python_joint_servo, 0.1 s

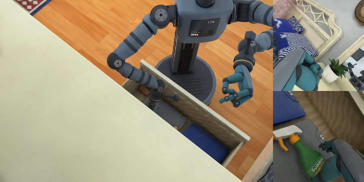R joints 62 54 -118 112 16 -71 117, 347 -250 90, -12 -5 -99, 89 -46 -9, 96, tips 15 -12 123, 21 106 124, 4 107 126, -13 107 122, -28 104 102. L joints 126 29 -96 98 -141 46 -18, 553 -52 741, 49 -87 -8, -87 -48 -12, 0, tips 21 -44 80, 18 -47 124, 6 -43 74, -10 -40 66, -22 -38 60. Torso joints 535. Camera 881 -297 1555, -42 -1 -91, 6 100 -5
right.servo_j([1.085, 0.947, -2.059, 1.958, 0.284, -1.231, 2.042])
right.gripper.move(0.096)
right.move_thumb(0.015, -0.012, 0.123)
right.move_index(0.021, 0.106, 0.124)
right.move_middle(0.004, 0.107, 0.126)
right.move_ring(-0.013, 0.107, 0.122)
right.move_little(-0.028, 0.104, 0.102)
left.servo_j([2.200, 0.510, -1.673, 1.714, -2.461, 0.805, -0.320])
left.gripper.move(0.000)
left.move_thumb(0.021, -0.044, 0.080)
left.move_index(0.018, -0.047, 0.124)
left.move_middle(0.006, -0.043, 0.074)
left.move_ring(-0.010, -0.040, 0.066)
left.move_little(-0.022, -0.038, 0.060)
torso.move(0.535)

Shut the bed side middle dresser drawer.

right.servo_j([1.228, 1.039, -2.062, 2.142, 0.394, -1.325, 1.986])
right.move_thumb(0.015, -0.013, 0.123)
right.move_middle(0.003, 0.107, 0.126)
left.servo_j([2.201, 0.510, -1.673, 1.712, -2.457, 0.804, -0.322])
left.move_index(0.017, -0.048, 0.124)
left.move_ring(-0.010, -0.040, 0.067)
left.move_little(-0.022, -0.039, 0.061)
